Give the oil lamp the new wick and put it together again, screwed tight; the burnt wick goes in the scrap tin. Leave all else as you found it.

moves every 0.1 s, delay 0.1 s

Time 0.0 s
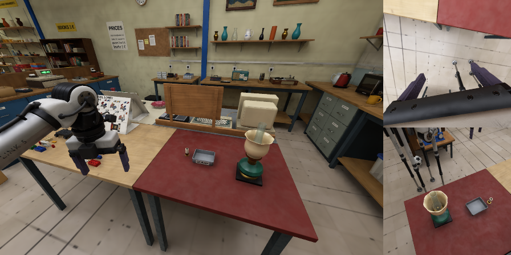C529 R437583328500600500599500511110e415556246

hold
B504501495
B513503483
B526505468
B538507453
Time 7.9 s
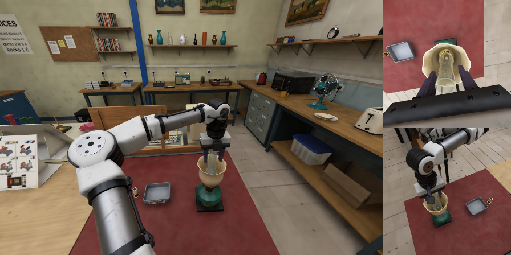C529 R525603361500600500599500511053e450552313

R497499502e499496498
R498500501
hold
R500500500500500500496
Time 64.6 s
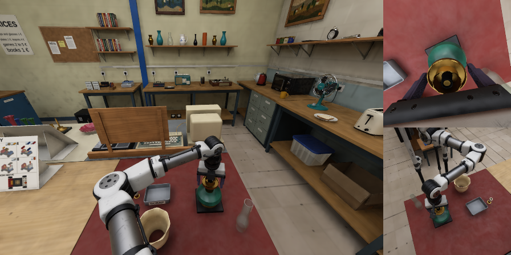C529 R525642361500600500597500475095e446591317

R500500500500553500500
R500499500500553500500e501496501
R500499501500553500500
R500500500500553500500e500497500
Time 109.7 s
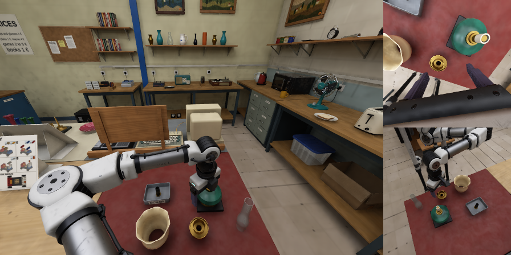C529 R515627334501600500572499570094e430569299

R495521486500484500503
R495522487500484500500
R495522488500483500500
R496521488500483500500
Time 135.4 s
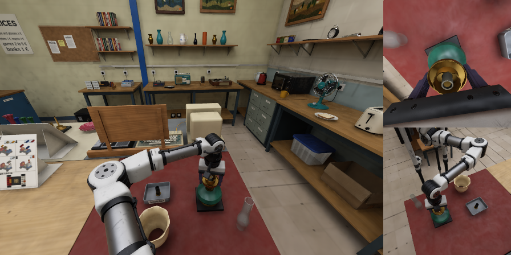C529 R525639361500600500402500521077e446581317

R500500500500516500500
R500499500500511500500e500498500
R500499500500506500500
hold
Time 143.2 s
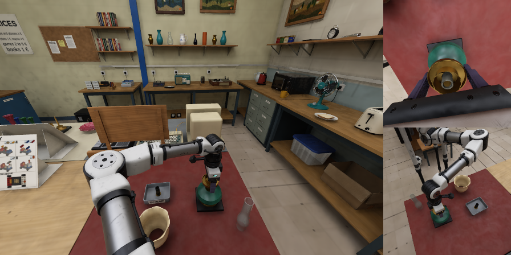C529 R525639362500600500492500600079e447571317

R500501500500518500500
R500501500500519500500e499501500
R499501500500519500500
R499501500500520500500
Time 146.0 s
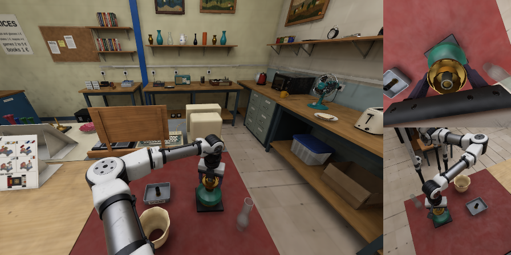C529 R525640361500600500593500463079e446577317

R500500500501520500500e500500500
R500500500500519501500
R500500500500519501500
R500500501500519500500
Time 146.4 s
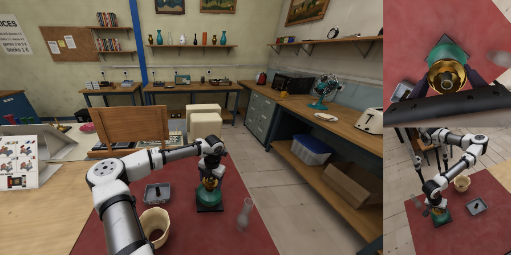C529 R525640361500600500580500441079e446578317

R500500501500519500500e500499500
R500500501501519500500
R500500501501519500500
R500500501500520500500
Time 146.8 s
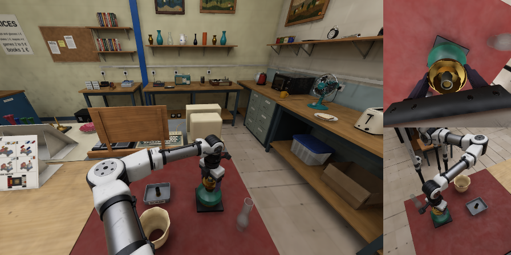C529 R525640362500600500560500420079e446578317

R500499501500520501500
R500499501501519501500
R500500501501519500500e501498500
R500500501501519500500
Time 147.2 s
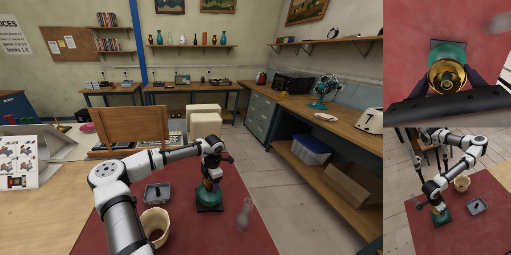C529 R525640361500600500530500405079e446579317

R500500501501519500500
R500500501501519500500
R499500501501519500500
R499500501501519500500e499498499
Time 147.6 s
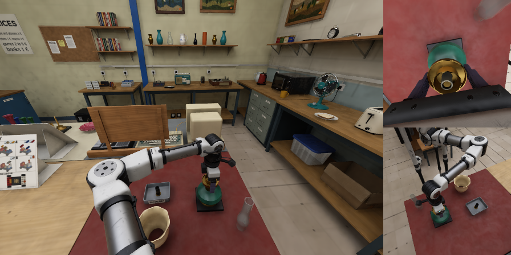C529 R525639361500600500505500400079e446579317

R499500501501519500500
R499500501501519500500
R499500501501520500500
R499500501501520500500
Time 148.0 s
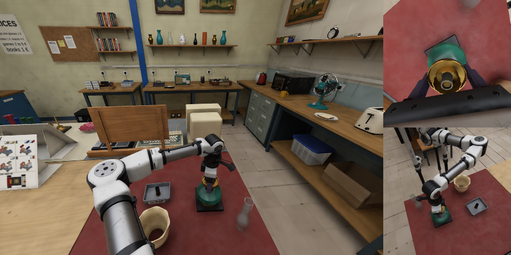C529 R525640362500600500476500403079e446579317

R499500501501519500500e499499499
R499500500501519500500
R499500500501519500500
R499500500501519500500
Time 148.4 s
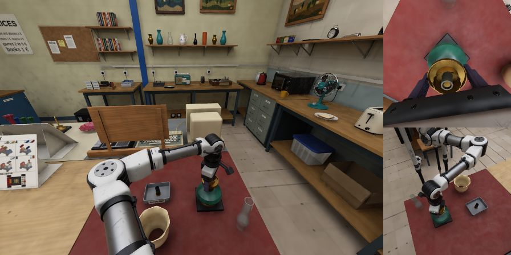C529 R525639361500600500449500414079e446579317

R499500500501519500500
R499500500500519500500e498499499
R499500500500519500500
R499500500500519500500
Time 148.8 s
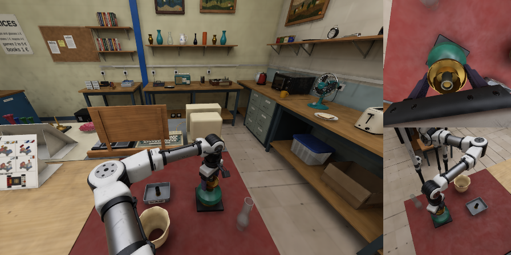C529 R525641361500600500424500435079e446581317

R499499500500520500500
R499499500500520500500
R500500500500519500500e499498499
R500500500500519500500
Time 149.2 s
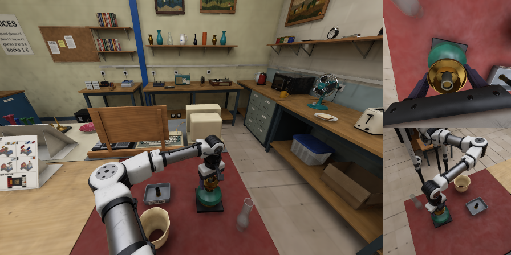C529 R525641361500600500408500460079e446581317

R500500500500519500500
R500500500500519500500
R500500499500519500500
R500500499500515500500
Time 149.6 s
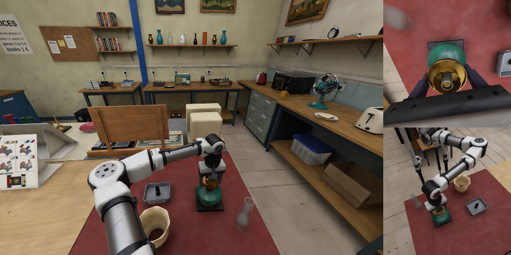C529 R525639362500600500401500485079e446581317

R500500499500511500500e499497499
hold
R500500499500502500500
hold
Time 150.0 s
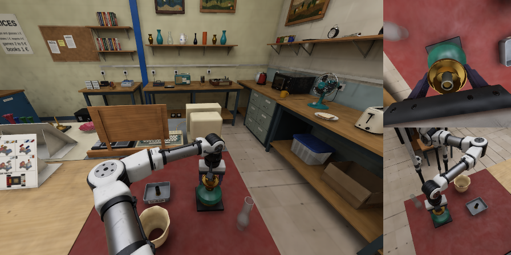C529 R525639362500600500400500502079e446579317

hold
R500500499500504500500
R500500499500508500500
R500500499500513500500
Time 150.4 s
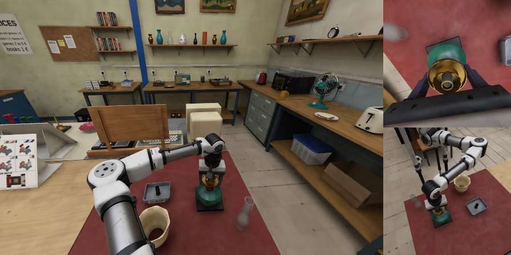C529 R525639361500600500400500505079e446580317

R500500499500517500500
R500500499500519500500
R500500499500518500500e500499500
R500500499500515500500
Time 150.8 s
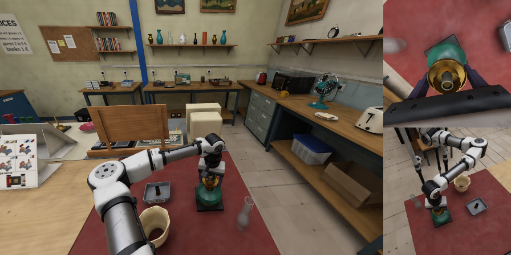C529 R525639361500600501405500531079e446580317

R500500499500511500500
hold
R500499499500502500500
hold
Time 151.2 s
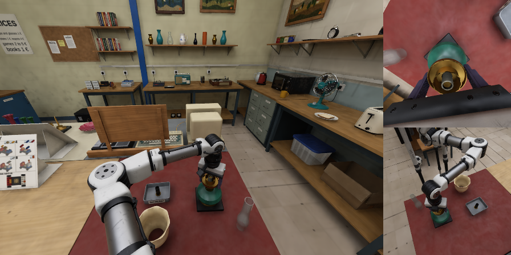C529 R525639361500600501410500543079e446581317

hold
R500499500500504500500
R500499500500508500500
R500499499500513500500
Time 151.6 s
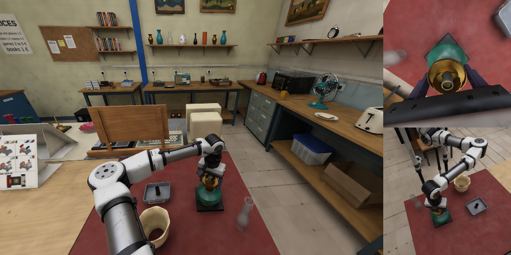C529 R525639362500600501412500547079e446581317

R500499499500517500500
R500499499500518500500e500499500
R500500499500518500500
R500499499500515500500
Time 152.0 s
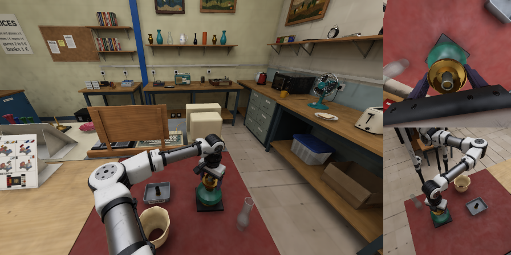C529 R525640361500600501426500567079e446582317

R500499500500511500500
R500499500500506500500
hold
hold
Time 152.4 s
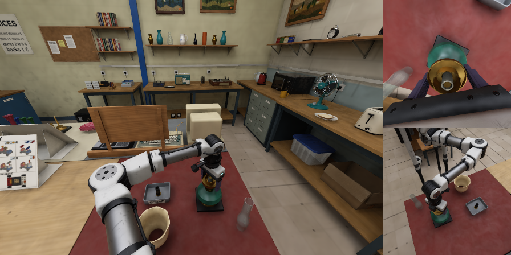C529 R525640362500600501436500577079e446583317

hold
hold
hold
R500498500
hold
hold
R500498500500500500516
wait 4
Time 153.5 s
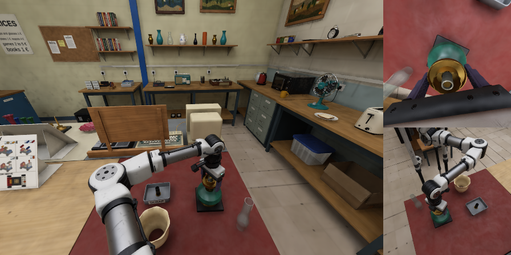C529 R525639362500600501436500577094e446582317

hold
R500501499500494500500
R500500499500483500500
R500500500500469500500
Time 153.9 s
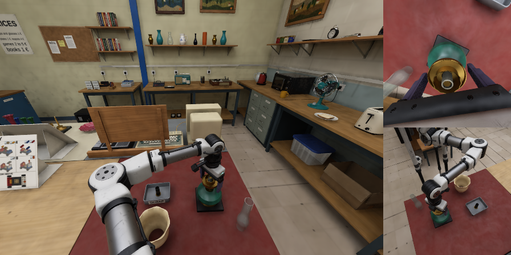C529 R525639361500600501431500572095e446583317

R500500500500456500500e500498500
R500500500500449500500
R500500500500446500500e500497500
R500501500500445499500
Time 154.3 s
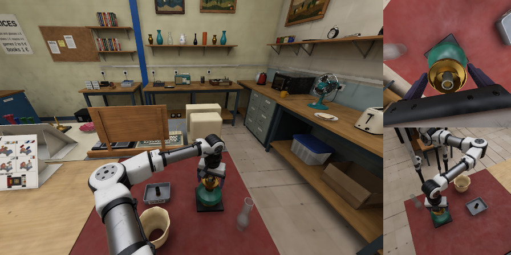C529 R525639361500600501401500514095e446582317

R500500500500446499500e501497500
R500500499500446500500
R500500499500446500500e500497500
R500500500500446500500
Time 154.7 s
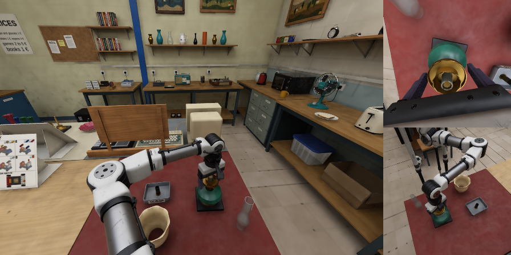C529 R525638361500600501416500446095e446580317

R500500501500446500500e500497500
R500501501500445500500
R500500500500445500500e500496500
R500499500500446499500
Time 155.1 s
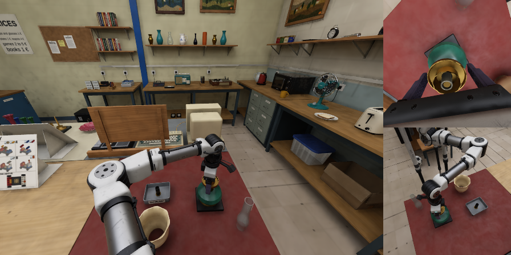C529 R525639361500600501482500402095e446580317

R500499500500446499500e499496499
R500500500500446500500
R500500500500446500500e501495500
R501500500500446500500
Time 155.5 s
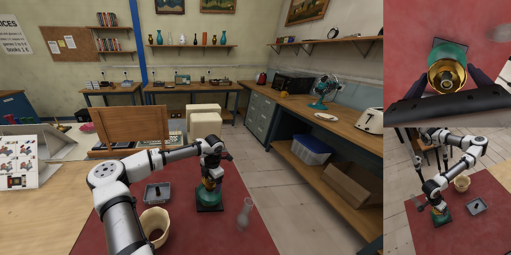C529 R525640361500600501559501420095e446579317

R500500500499445499500e500497500
R500500500500445499500
R499500500500446500500e501496500
R500500500500446500500
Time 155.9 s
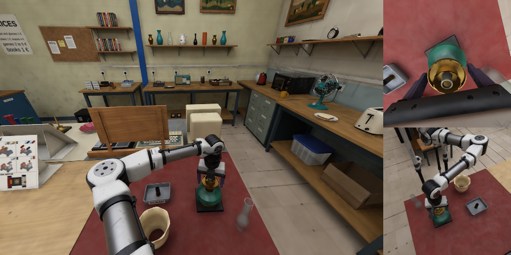C529 R525640362500600500599500489095e446579317

R500499500500446500500e501495500
R500500500500452500500
R500500500500463499500
R501500500500476499500e500498500
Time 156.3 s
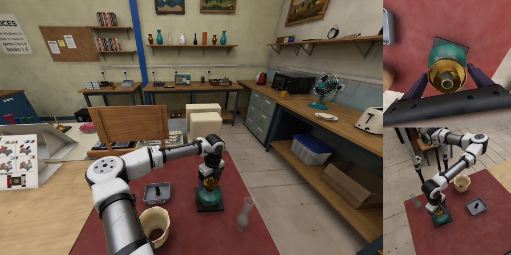C529 R525639362500600500579500562095e446576317

hold
R500500500500498500500
hold
hold
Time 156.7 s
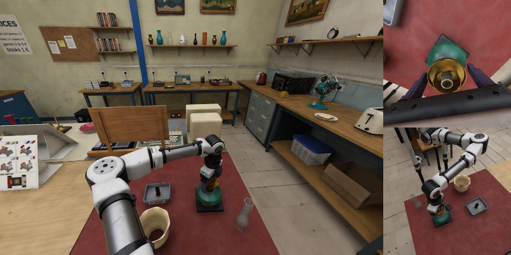C529 R525640362500600500564499577095e446576317

hold
hold
R500501500
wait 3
R500500500500500500489
R500500500499500500460
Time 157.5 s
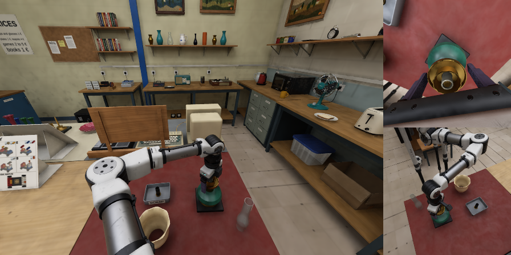C529 R525640362500600500564499577095e446576317

R500500500499500500460
R500500500500500500460
hold
R500500500500500500460
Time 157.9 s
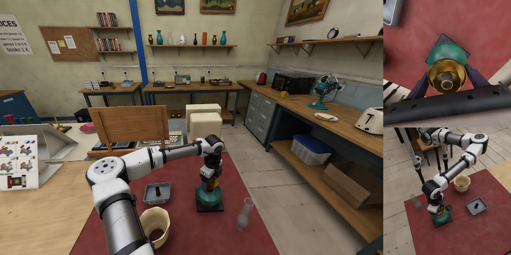C529 R525640362500600500564500577078e446576317

R500500500500500500490
R500500500500500500490
R500500500500500500490
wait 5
R500500500500504500500
R500500499500509500500
R500500500500514500500
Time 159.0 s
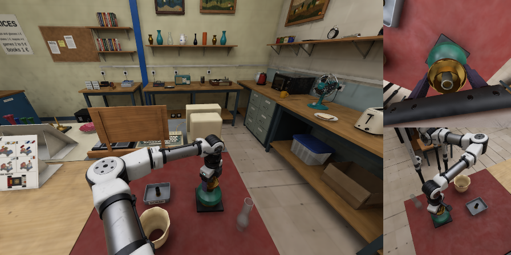C529 R525640362500600500567500574078e446577317

R500500500500517500500
R500500500500519500500
R500500500500519500500e501499500
R500500500500515500500
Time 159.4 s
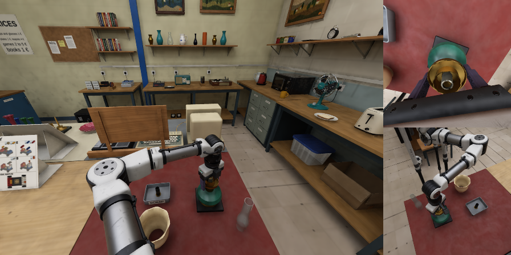C529 R525640362500600500586500552078e446577317

R500500500500511500500
R500500500500506500500
hold
hold
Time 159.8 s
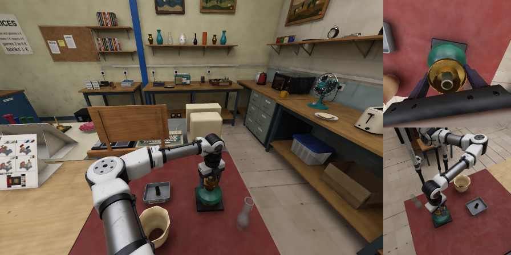C529 R525639362500600500590500543078e446576317

R499500500500504500500
R499501500500509500500
R500501500500514500500
R500501500500517500500
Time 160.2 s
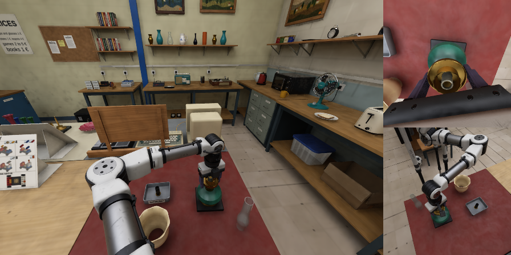C529 R525639362500600500594500534078e446577317

R499501500500519500500e500499500
R499501500500519500500
R499501500500515500500
R499501500500511500500
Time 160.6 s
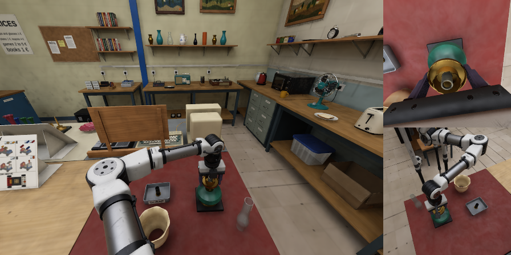C529 R525640362500600500600500508078e446577317

R499501500500506500500
hold
hold
R499501500500504500500
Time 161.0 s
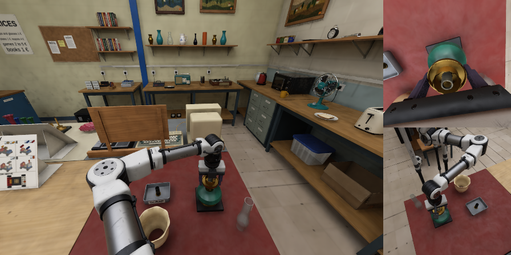C529 R525640362500600500600500500078e446578317

R499500500500509500500
R499500500500514500500
R499500500500518500500e500498500
R499500500500520500500
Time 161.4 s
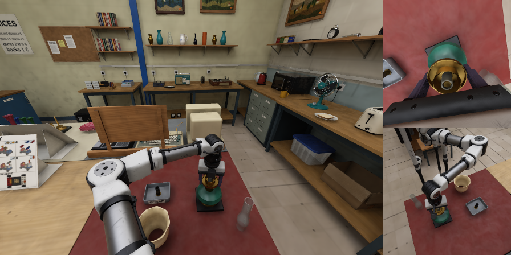C529 R525640361500600500598500482078e446578317

R499500500500519500500
R499500500500516500500
R499500500500512500500
R500500500500509500500
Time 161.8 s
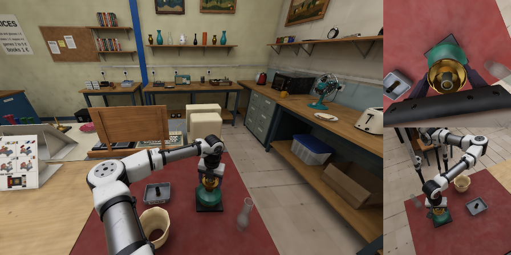C529 R525640361500600499593500462078e446579317

hold
hold
R500500500500503500500
R500500500500502500519
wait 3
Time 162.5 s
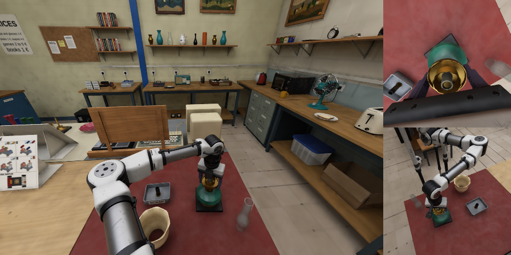C529 R525640361500600500592500461084e446579317

hold
hold
R500499500
R501496500
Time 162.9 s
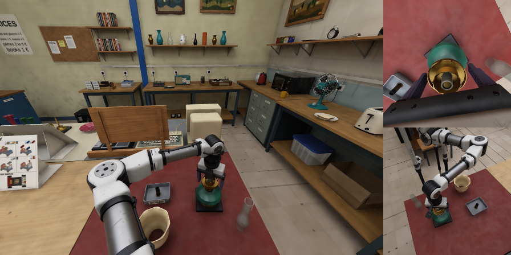C529 R525640361500600500592500460097e446579317

R501492500
R500486500
R499482501e499488498
R499481501
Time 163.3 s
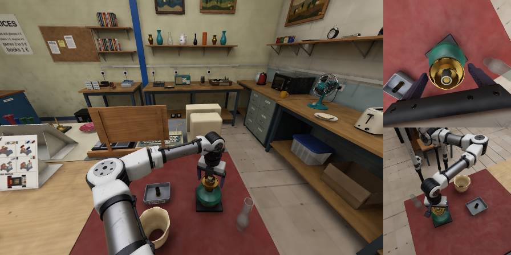C529 R525636361500600500591500460097e446578317

R500481500500500500503
R501482500
R500483500500499500494
R500485499
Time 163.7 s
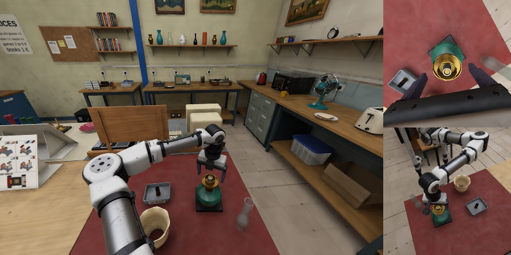C529 R525627362500600500592500460100e446573317

R500488499500498500488
R500491500
R500493501
hold
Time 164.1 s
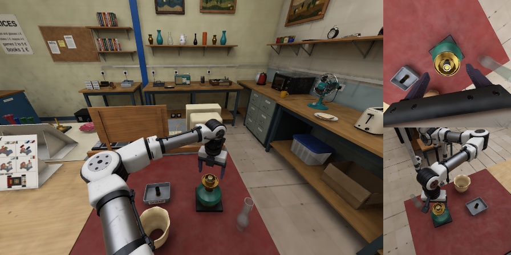C529 R525622361500600500592500462088e447571316

R501499500
hold
hold
R494501494501499501495
